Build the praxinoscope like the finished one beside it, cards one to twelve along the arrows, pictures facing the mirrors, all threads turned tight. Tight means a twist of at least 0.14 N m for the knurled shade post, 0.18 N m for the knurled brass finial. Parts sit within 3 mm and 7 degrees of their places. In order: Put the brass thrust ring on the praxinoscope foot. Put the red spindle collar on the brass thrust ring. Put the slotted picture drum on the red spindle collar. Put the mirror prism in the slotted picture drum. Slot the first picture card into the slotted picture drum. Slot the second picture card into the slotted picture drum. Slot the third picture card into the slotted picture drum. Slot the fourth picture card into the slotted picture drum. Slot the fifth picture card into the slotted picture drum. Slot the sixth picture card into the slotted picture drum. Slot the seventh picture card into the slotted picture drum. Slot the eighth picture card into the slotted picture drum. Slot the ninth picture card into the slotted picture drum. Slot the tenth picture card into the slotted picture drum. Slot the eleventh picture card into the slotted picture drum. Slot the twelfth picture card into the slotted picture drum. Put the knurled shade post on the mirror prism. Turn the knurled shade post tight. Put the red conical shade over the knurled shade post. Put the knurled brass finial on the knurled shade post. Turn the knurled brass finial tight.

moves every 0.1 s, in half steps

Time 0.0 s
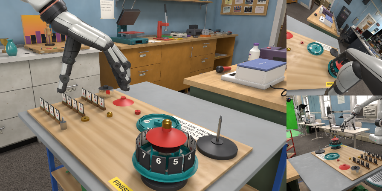C520 R466547403500600501596500529136t521485675i530648677m506649678r482650673l460647646e346452348

R499500498
Ri499500500m500497500
Ri497500500m500473498r500485502l500497502
Ri494500500m501438479r501441491l502469509
Ri493500499m502425446r502417458l509424494
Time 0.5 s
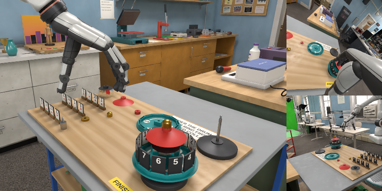C520 R466547403500600500596500529126t521485675i526648677m506615673r482624674l461637651e346452348

Rm503447440r503432425l510415454
R500498500m502479459r502471436l506448436
Rr501495468l501487452
Rm500499491l500502483
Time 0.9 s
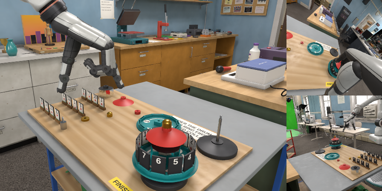C520 R466547403500600500596500529097t521484675i522643678m509562612r485557597l469554593e346452348

Rr501500497l501500495
Rl501500497 B504498500
Rl501500497 B516495500
Rm500500499 B531490501
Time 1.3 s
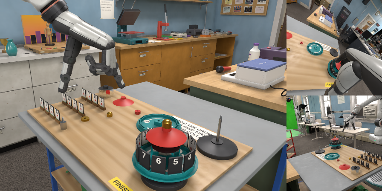C520 R468547403501600500596499529097t521484675i522643678m509562606r486557594l470554587e349452347

Rl500501498 B543485501
B551482501
B551482500
B548484500
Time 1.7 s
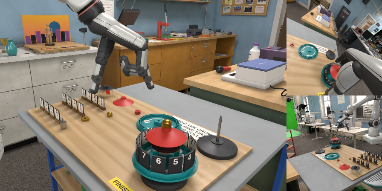C520 R491547402500600500596500529097t521484675i522643678m509562605r486557594l469555585e371452347

B538487501
B525492501
B510497500
hold
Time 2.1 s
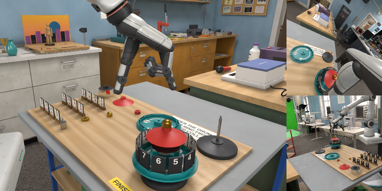C520 R504547402500600500595500530097t521484675i522643678m509562605r486557594l469555585e384452347

hold
hold
hold
hold
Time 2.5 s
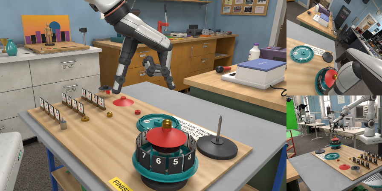C520 R503547402500600500596500530097t521484675i522643678m509562605r486557594l469555585e383452347

hold
R487510514t500503501i500499500
R474522532501500502500t500508501i500494500
R462530544502498504500t500511501i500492499
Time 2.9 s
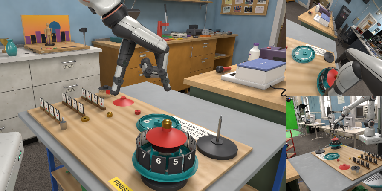C520 R500550406500600501596500530091t522488676i522639679m509562605r486557594l469555585e384452346

R459532548t500512500i500492499
R457534551504498503500t500512500i500491499
R455536552505498504500t500512500i500488500
R456538554t500513500i500487500
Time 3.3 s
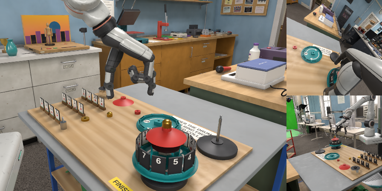C520 R491557417498600502595502531068t522504677i522626678m509562605r486557594l470555585e386452346

R456538554502498504500t500512500i500487499
R456536554505498504500t500511500i500487492
R453538553t500509497i500488485
R455538552505498504500t500509491i502488481
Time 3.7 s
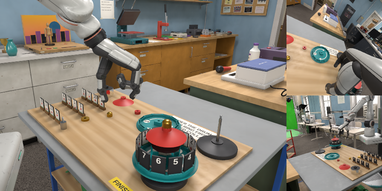C520 R481566430496600503595503532044t522519676i522607669m509562605r486557594l470555585e390451348

R456536554t501510483i502490487
R456536554503498505500t500506487i501497494
R456536554t500504490i500497499
R456538554505498504500t501505493
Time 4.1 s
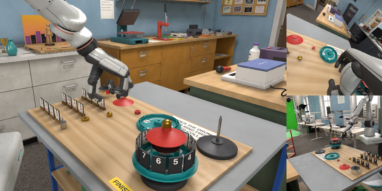C520 R471574442493600504594506533030t522529659i524598656m509562605r486557594l470555585e396451354

R454538555505498504500
R455536552505498504500t501504498
R455536552t500503500
R457536551505498504500
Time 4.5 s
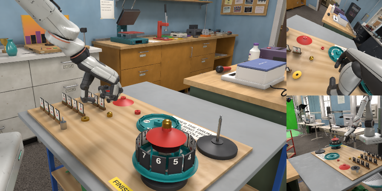C520 R461582454490599506594507534023t523535655i524597656m509562605r486557594l470555585e400452363

R457536551t500502500
R457536551505498504500
R455536552
R457536551505500504500
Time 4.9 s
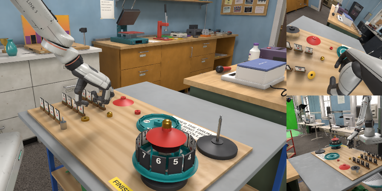C520 R451591467488599507593509535022t523536655i524597656m509562605r486557594l470555585e403455375

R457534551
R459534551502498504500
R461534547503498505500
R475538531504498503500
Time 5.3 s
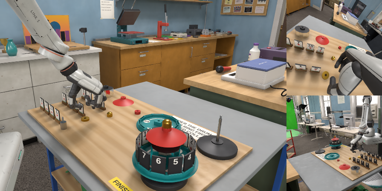C520 R442599478485598508593511536021t523536655i524597656m509562605r486557594l470555585e404459387

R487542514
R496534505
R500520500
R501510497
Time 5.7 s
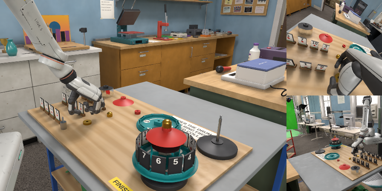C520 R440607481485598509592511537021t523536655i524597656m509562605r486557594l470555585e405462393

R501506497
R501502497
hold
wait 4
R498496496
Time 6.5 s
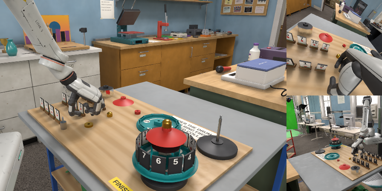C520 R440608481485598509592511537021t523536655i524597656m509562605r486557594l470555585e405462394

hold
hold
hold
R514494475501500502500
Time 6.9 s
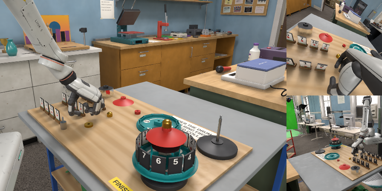C520 R440607480485598510592511537021t523536655i524597656m509562605r486557594l470555585e405462393

R525488451
R530484440
R529486442
R521496458
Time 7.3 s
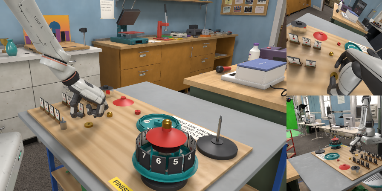C520 R446605469484598510592511537021t523536655i524597656m509562605r486557594l470555585e406458385

R511504474
R503510489
R500512496
R499508498
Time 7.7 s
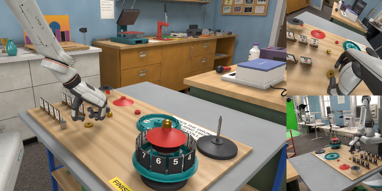C520 R447607466484598510592511537021t523536655i524597656m509562605r486557594l470555585e407458384

R499504498
hold
hold
hold
R499500498
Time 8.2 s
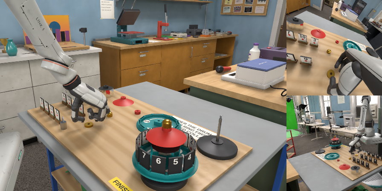C520 R447607466484598510592511537021t523536655i524597656m509562605r486557594l470555585e407459385

R496502502
R496506502
R498508501
R499510498
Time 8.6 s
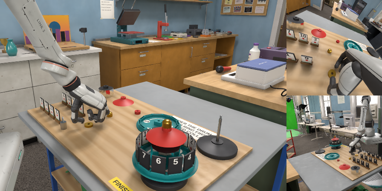C520 R447609467484598510592511537021t523536655i524597656m509562605r486557594l470555585e407459387

R499510498
R499510498
R501508497
R501506497
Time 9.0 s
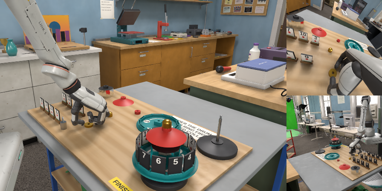C520 R447612467484598510592511537021t523536655i524597656m509562605r486557594l470555585e408460388

R501506497
R499504498
R499504498
R499498498
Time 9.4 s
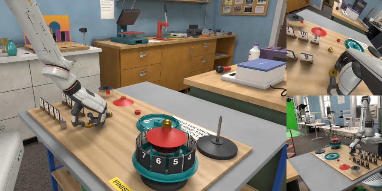C520 R447612467484598510592511537021t523536655i524596656m509562605r486557594l470555585e408461389

hold
hold
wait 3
Rt501503500i501497500
Rt501505500i501495500
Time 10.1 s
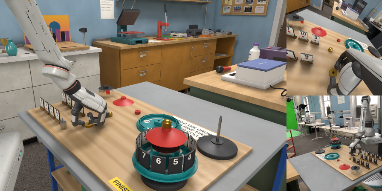C520 R447612467484598510592511537019t524538655i524595656m509562605r486557594l470555585e408461389

hold
Rt500503500i500495500
Ri500495500
Rt499496500i500495500
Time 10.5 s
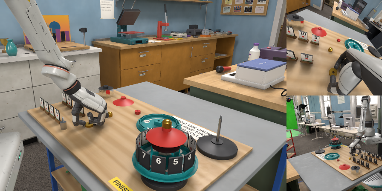C520 R447612467484598510592511537014t524541655i525590657m509562605r486557594l470555585e408461389

R499500498t500499499i500499499l501500499
Rt500504498i500497498m500500496r499501497l501501497
R499502498t500503499i500499499m500500495r500500496l501501496
Rt501505499i501496499m500500495r500500496
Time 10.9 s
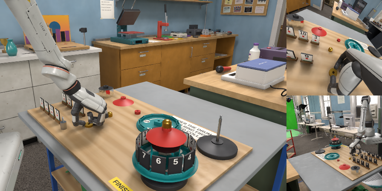C520 R447613467484598510592511537014t524540654i525589656m509562601r486557590l470556581e408461389

R499502498t501505499i501495499m500500495r500500496l500500496
Rt501506499m500500496r500500496
Ri501494498m500500496r500501496l500501497
Rt501507498m500500496r500501496l501501497
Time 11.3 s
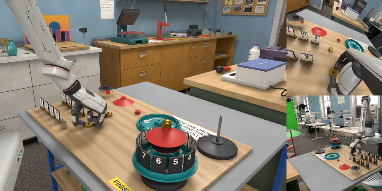C520 R447612467484598510592511537014t524540654i525589656m509562595r486558585l470557577e408461390

Rm500500496r500501496l501501497
Rm500501496r499501496l500501497
hold
R502498499m500502498r499502498l500501498
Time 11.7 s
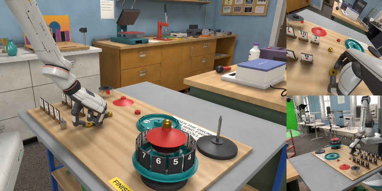C520 R447612467484598510592511537014t524540654i525589656m509563591r486558581l469558574e408461390

R506484499
R518470500
R550468501500496500500m500500499r500502498l500501499
R580476502500494500500
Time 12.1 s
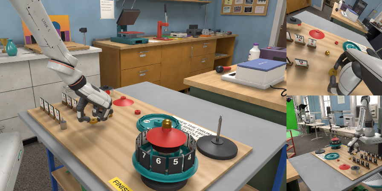C520 R454607467484598509592511538015t524540655i525588656m509564590r486561580l469560572e409460386

R598480503500494500500
R599480505500494500500
R597478504501494497500
R589480503501494497500
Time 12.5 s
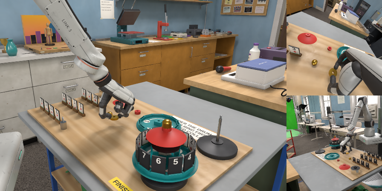C520 R475604468483598508590512543014t524540655i525588656m509564589r486561579l469560572e418462386

R581480504501494497500
R582478503501494497500
R581480501500494500500
R589478502500494500500
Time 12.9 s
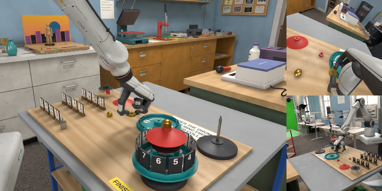C520 R494600469482598507588512547014t524540655i525588656m509564589r486561579l469560572e426465387

R591480503501494497500
R598478502501494497500
R601478500501494497500
R605476493501492497500
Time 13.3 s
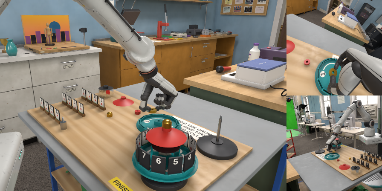C520 R516596470482598506585512551014t524540655i525588656m509564589r486561579l469560572e435470388

R602476488501492497500
R598472477502492499500
R593470466502492499500
R588468453501492497500
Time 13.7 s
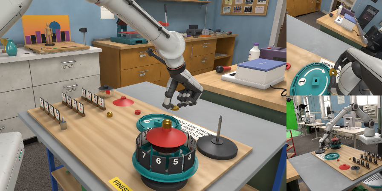C520 R537590464482598505581512557014t524540655i525588656m509564589r486561579l469560572e446477387

R583466442501494497500
R573466433502494499500
R567466425502494499500
R560466420502494499500
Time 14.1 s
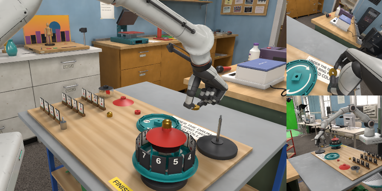C520 R553584449482598505578511561014t524540655i525588656m509564589r486561579l469560572e454481381

R555464415499494498500
R553466414499494498500
R550468418500494500500
R541474432500494500500
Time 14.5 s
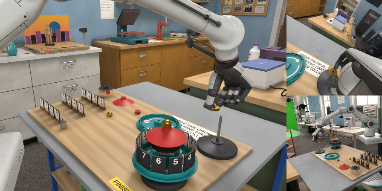C520 R565576431483598504575511565014t524540655i525588656m509564589r486561579l469560572e459483373

R531484450500496500500
R515500472
R503510489
R499510498
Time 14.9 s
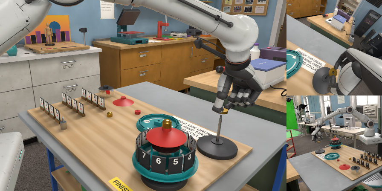C520 R568577426482598504574511566014t524540655i525588656m509564589r486561579l469560572e462485371

R498508501
hold
R497500499
hold
hold
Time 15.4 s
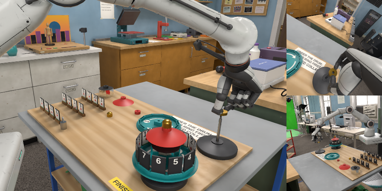C520 R568578426482598504575511566014t524540655i525588656m509564589r486561579l469560572e462486371

R497508499500500504500
R497518499499500507500
R499526498
R499528498
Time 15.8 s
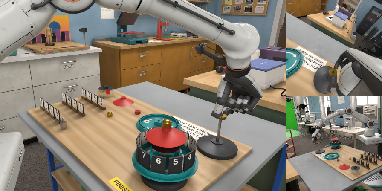C520 R568583426479598503574514566014t524540655i525588656m509564589r486561579l469560572e464489371

R497540499
R497552499
R497566499
R497568499
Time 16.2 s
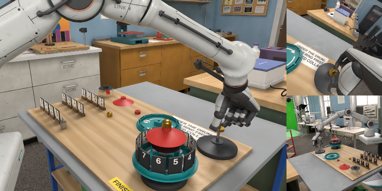C520 R568596427479598503574514566014t524540655i525588656m509564589r486561579l469560572e467492372

R497562499
R499550498
R498530496
hold
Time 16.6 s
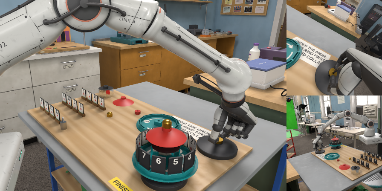C520 R568605426479598503574514566015t524540655i525588656m509564589r486561579l469560572e469497373

R497500499
hold
R497500499t501506498i500496498
Rt500502499i500498499
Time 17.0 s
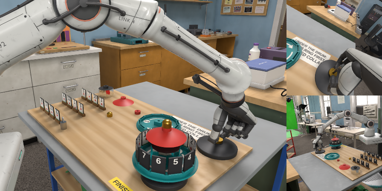C520 R568605427479598503574514566015t524540655i525589656m509564589r486561579l469560572e469497373

Rt500499500i500501500
Rt500498500
Rt500498500i500502500
Rt500497500i500503500
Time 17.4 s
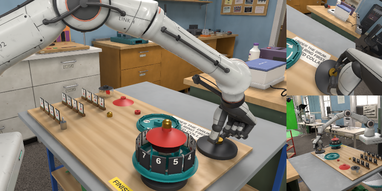C520 R568605426479598503574514566017t524538654i525590656m509564589r486561579l469560572e469497373

Rt499496500i499507500m500499502r500499502l500499502
Rt500498500i499508501m500499508l500500504
Ri499506501m500497510r500497508l501498505
Rt500501500i500501500m500499510r500498506l502497508
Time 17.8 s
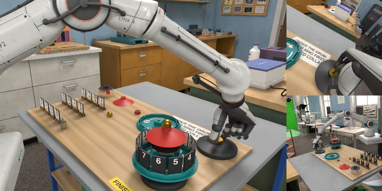C520 R568605426479598503574514566022t524536654i524598657m509561598r486558585l469558577e469497373

Ri500499500m500500508r500496506l501498505
R499496498r500498505
R499492498l500500502
R499470498m500500501r500500503l500500502
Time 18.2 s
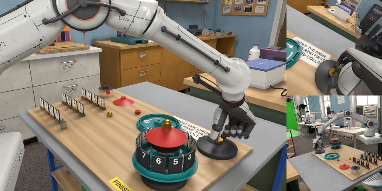C520 R568604426479598503574514566022t524536654i524597656m509562605r486556591l469557582e469496373

R499444498m500500501r500501502
R499420498r500501502l501499502
R497408499r500501502
R498406501
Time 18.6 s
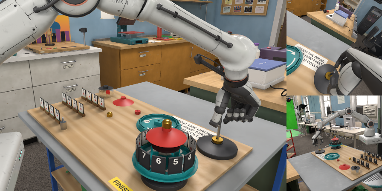C520 R568586426480598504574513566021t524537654i524597656m509562605r486557594l470556584e465490372

R500412500
R499428498
R499448498
R499470498
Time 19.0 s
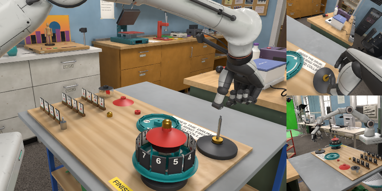C520 R568573426480598503574513566021t524537654i524597656m509562605r486557594l470556584e462486371

hold
hold
hold
hold
R497498499t500497505i499505507m500500506
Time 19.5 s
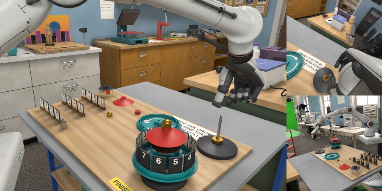C520 R568572426479598503574514566022t524536655i524597657m509562606r486557594l470556584e462486371

Rt500483517i501522519m499502528
Rt501466521i504539520m498531558
Rt499458514i506540510m500577561
Rt498467503i508521502m501573538
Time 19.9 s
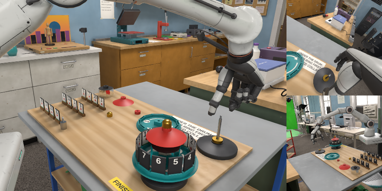C520 R568572426479598503574514566111t524496677i528642678m507615675r486557594l470556584e462486371

Ri506506500m502552510
Rt498493498i504505499m501521500
Rt499497500
hold
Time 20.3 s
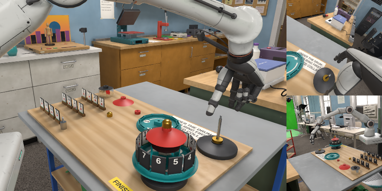C520 R568572426479598503574514566136t521484675i534648677m509649678r486557594l470556584e462486371

R496498502t500510502i500494501m500496500
R481504516t500516502i500488501m500490500
R463510533501500497500t500516501i500486500m500487500
R450516546500500496500t500511500i500489500m500487500
